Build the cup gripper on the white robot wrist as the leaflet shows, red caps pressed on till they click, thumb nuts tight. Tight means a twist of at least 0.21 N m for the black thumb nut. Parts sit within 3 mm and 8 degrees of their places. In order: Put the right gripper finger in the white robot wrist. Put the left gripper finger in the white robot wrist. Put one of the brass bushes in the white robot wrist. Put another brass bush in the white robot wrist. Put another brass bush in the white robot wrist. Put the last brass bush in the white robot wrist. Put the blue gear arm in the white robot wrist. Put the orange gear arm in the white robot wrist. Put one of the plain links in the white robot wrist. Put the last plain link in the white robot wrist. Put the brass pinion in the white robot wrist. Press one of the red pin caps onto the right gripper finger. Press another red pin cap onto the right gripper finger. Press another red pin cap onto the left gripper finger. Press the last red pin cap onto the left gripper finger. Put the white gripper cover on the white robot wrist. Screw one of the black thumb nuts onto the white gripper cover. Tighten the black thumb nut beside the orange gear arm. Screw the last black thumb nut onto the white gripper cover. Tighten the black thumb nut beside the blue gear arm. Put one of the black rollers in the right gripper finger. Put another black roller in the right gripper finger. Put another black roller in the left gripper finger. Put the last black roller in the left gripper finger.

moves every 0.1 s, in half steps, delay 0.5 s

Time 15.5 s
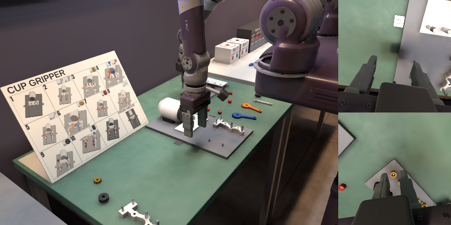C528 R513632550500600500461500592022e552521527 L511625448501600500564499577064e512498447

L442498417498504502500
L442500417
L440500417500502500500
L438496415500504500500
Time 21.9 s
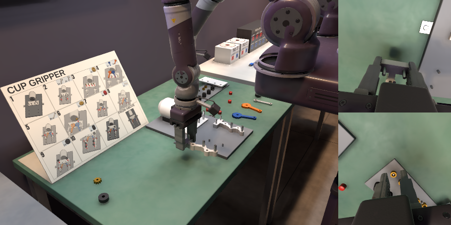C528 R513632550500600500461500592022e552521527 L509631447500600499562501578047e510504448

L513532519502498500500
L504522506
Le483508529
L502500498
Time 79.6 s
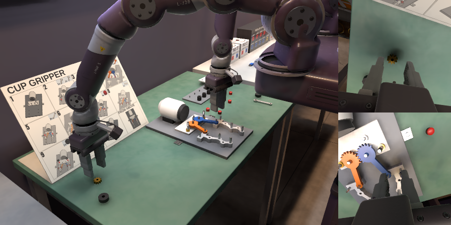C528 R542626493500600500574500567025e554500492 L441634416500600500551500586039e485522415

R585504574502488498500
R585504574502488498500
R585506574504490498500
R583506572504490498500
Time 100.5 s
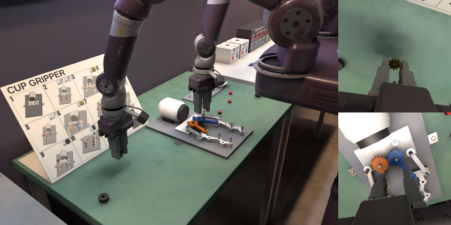C528 R526624489499600499575501566032e552501490 L460630434499600500554501584021e493509429

R562494591502488498500 L574478578
R554498583502490500500 L574478576502502498500
R547504570502490500500 L574480576502504498500
R532518548500492498500 L572480576
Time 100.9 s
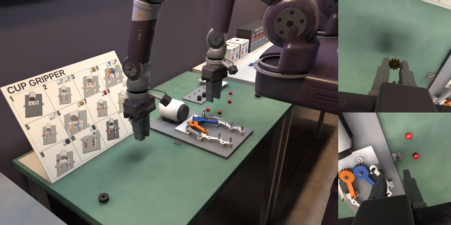C528 R539623508499600499569501573032e558497506 L476625450500600500555500583021e501503442

R519530527 L572478576
R509522512 L570478577502504498500
R504506502502500500500 L570482575
L563494565
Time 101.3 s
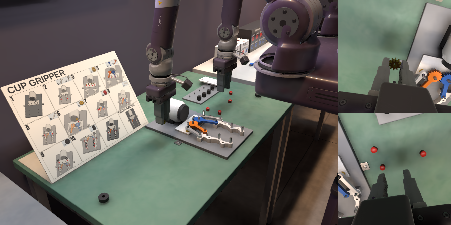C528 R551622527499600500562501578032e565496520 L491621468499600500557501582021e513498454

L553510555500502498500
L532542534
L513568517
L504568504
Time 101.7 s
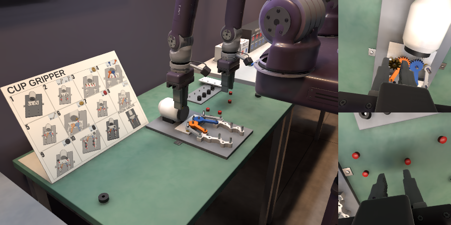C528 R554627532500600499560501580032e565501524 L507617485499600499559501581021e525495464

L502552498
L502528498
L502508498
hold
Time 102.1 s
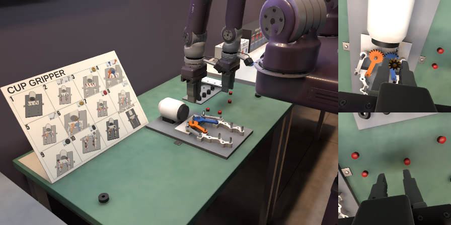C528 R554627532500600500560500580032e565500524 L516622495500600499560501580021e529503472

hold
hold
hold
L498500498
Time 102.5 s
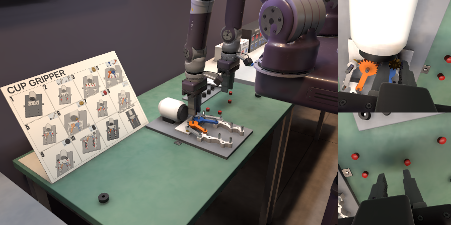C528 R554627532500600500560500580032e565500524 L516632495500600499560500580021e529509474

R500498496 L498500496
hold
hold
hold
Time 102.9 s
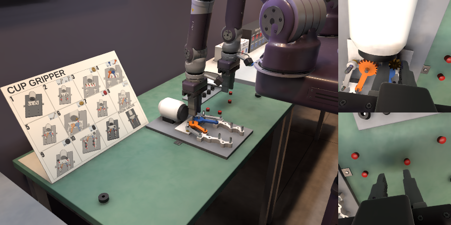C528 R554627532500600500560500580032e565500524 L516632495500600499560500580021e528509474

L502500498
L502502498
L502504498
L500504498
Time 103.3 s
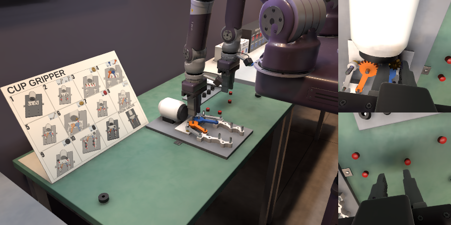C528 R554627532500600500560500580032e565500524 L516632495500600499560500580021e528510474

L500506498
L500506498
hold
hold
R500498498
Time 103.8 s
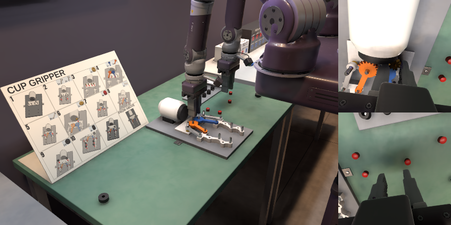C528 R554627532500600500560500580032e565500524 L516633495500600499560500580021e528510474

hold
L500498498502500500514
hold
hold
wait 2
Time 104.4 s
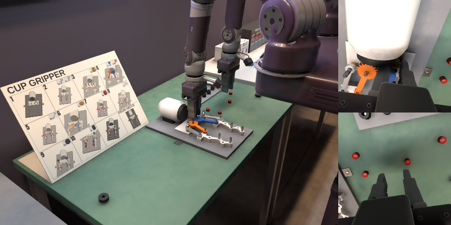C528 R554627532500600500560500580032e565500524 L516634495500600499560500580021e528511474

hold
hold
L502478498
L502452498
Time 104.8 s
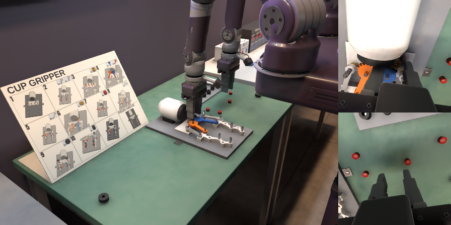C528 R554627532500600500560500580032e565500524 L516634495500600500560500580035e528511474

L500430494
R500496496 L496422490498496500509
R496482490 L485440473498490500500
R489470481 L470466455500482500500
R474484467 L457490434500474500500
R464508450 L448504419498468500500
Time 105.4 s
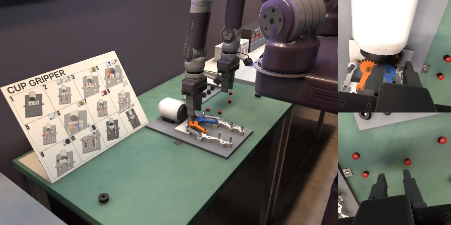C528 R554627532500600500560500580032e565500524 L516627495500600500560499580035e529503471

R459526442 L442510413498464500500
R459534442 L442510411500464500500
R470536457 L444510411500464500500
R485534473 L444510413498464502500
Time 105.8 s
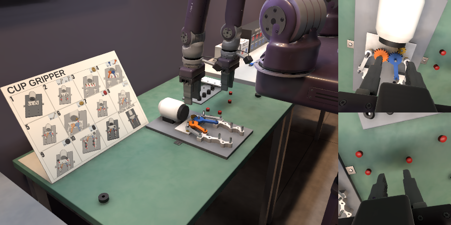C528 R552623530500600500560500580032e564497520 L512616488500600501552499586044e525495464

R495520488 L444510413498464502500
L444510413498464502500
R502500500 L442510413498464502500
L442510411498464502500
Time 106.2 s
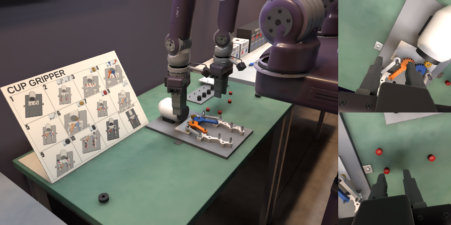C528 R543629518501600500560499580032e556504512 L499619469501600501527499596044e514495452

L442510411498464502500
L442510413498464500500
L442510413498464502500
L444510413498464502500
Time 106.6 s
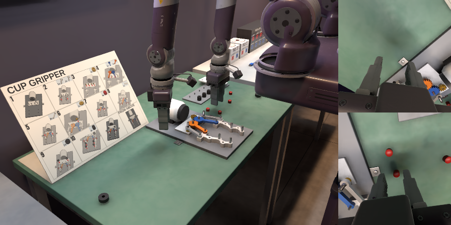C528 R542633516500600500560500580032e555507511 L486621450501600501501499600044e504498439

L442508413498464502500
L442508413498464502500
L442510413498464502500
L444510415498466502500
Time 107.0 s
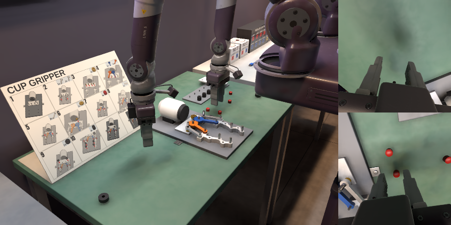C528 R542633516500600500560500580032e555507511 L473624431501600501474500596044e496502424

L450510425498470502500
L459510438498474502500
L474520457498482502500
L485528475500490502500
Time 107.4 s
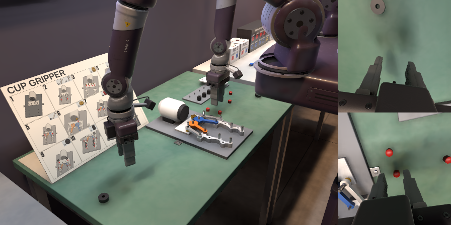C528 R542633516500600500560500580032e555507511 L461626412501600501449500586044e492507410

L494520490
L498506498498498502500
L502498500
hold
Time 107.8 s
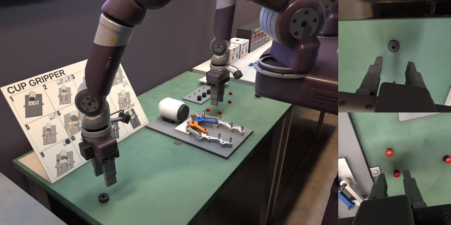C528 R542633516500600500560500580032e555507511 L450629396500600500432500573044e489515402

L504498500500500500500
hold
R504498500 L502498500
hold
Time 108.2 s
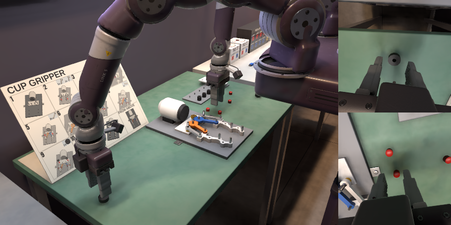C528 R542633516500600500560500580032e555507511 L449633394500600500429500571044e488518401

R504498502
hold
hold
hold
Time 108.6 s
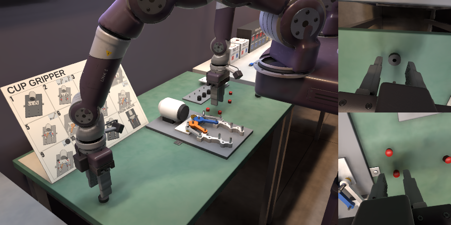C528 R542633516500600500560500580032e555507511 L449633394500600500429500571044e488518401

R510510494
R519524489
R519534489
R512538493
R508534496
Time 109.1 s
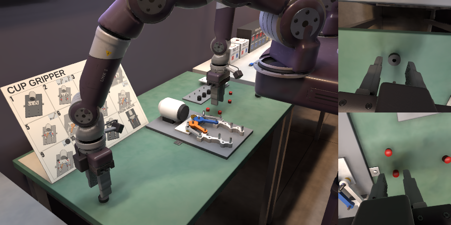C528 R542633516500600500560500580032e555507511 L449633394500600500429500571044e488518401

R504524500
R502512500
hold
hold
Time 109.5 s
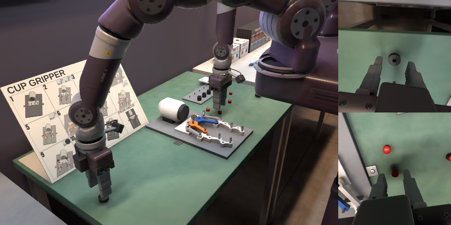C528 R545639514501600500560500580032e554513511 L449633394500600500429500571044e488518401

R504498500500500500468
hold
hold
hold
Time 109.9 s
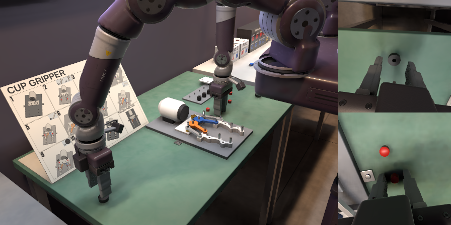C528 R545643514500600500560500580032e553516511 L449633394500600500429500571044e488518401

hold
hold
R502478498
R500458492e513462489
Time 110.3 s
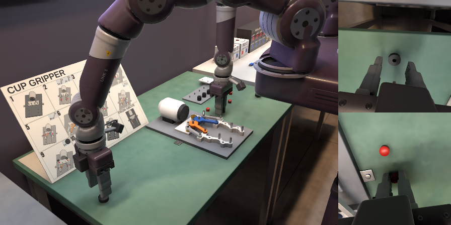C528 R545643514501600500560500580013e553516511 L449633394500600500429500571044e488518401

R497452470e512458469
R497454444
R491450430
R490446423e513450433
R491460430e513466439
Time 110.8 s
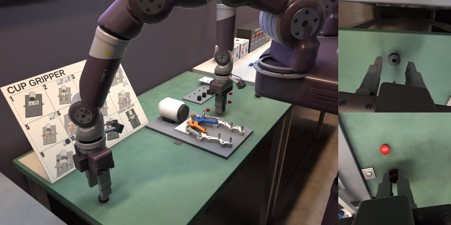C528 R545639513500600500560500580013e554512510 L449633394500600500429500571044e488518401

R495486440498500500500e502488450
R498514460e490514467
R499530478e487530483 Le498502500
R498522492e492524492 Le496500500
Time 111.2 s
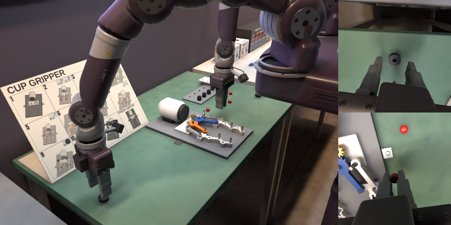C528 R543628499500600500560500580013e556502497 L449633394500600500429500571044e488518401

R502508498
hold
R504498500
hold
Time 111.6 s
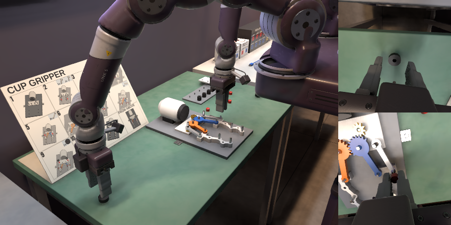C528 R542630490500600500560500580013e555503490 L449633394500600500429500571044e488518401

R502502500
R504506498
R504506498
R504506498
